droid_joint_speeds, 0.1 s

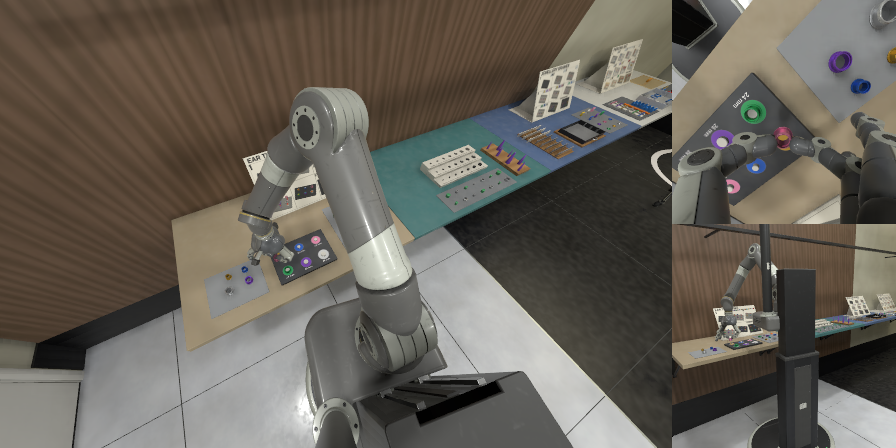R joints -7 41 29 117 -48 35 0, 462 254 71, 1 1 -100, 57 82 2, 14, tips 0 -20 158, 30 95 176, 0 17 160, -30 95 176. Torso joints 863. Base. Camera 10 137 872, 55 -16 -82, -28 -96 0

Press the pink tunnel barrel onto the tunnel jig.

[0.47, -0.04, -0.08, 0.12, 0.09, -0.20, -0.21, 1.00, 0.000, 0.000, 0.000, 0.000, 0.000, 0.000, 0.000, 0.000, 0.000, 0.000, 0.000, 0.000, 0.021, 0.000, 0.000, 0.00]
